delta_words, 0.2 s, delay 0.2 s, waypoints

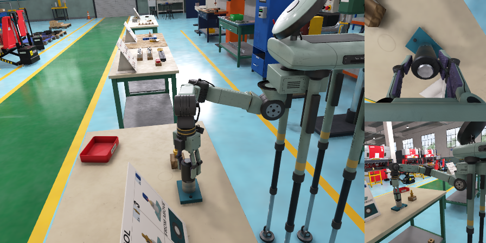R -6 591 831, 0 100 0, 75 0 -66, 60. Base. Camera 702, -2 44 90, 100 4 0

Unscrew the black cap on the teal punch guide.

R right 0 cw 56 B500500500
